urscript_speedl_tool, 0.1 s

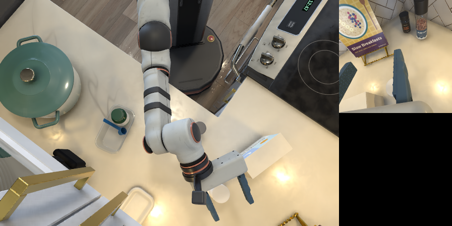R 110 634 -135, 39 38 -84, -90 0 -43, 78. Camera 936, 0 99 16, 100 0 0

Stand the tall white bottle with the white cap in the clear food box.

speedl(in_tool([-0.084, 0.001, 0.041, 0.00, 0.00, 0.00]), a=5)
rq_move(49)
